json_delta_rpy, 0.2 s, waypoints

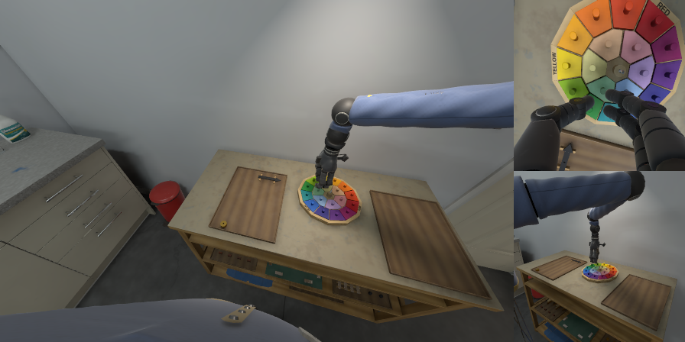R 761 -64 93, 0 1 -100, -93 -37 0, 16, tips 0 -20 177, 15 19 178, -15 18 178. Base. Camera 134 23 713, 66 25 -70, 35 -94 0

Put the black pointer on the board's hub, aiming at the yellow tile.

{"arm": {"position": {"x": 0.1, "y": 29.8, "z": 13.8}, "rotation": {"roll": 0.1, "pitch": 0.1, "yaw": -2.0}, "thumb": {"thumb_x": 0.0, "thumb_y": -0.3, "thumb_z": -0.1}, "index": {"index_x": 0.0, "index_y": 0.4, "index_z": 0.0}, "middle": {"middle_x": 0.0, "middle_y": 0.7, "middle_z": 0.2}}, "base": {"forward": 0.0, "left": -0.1, "turn_left": 0.0}}
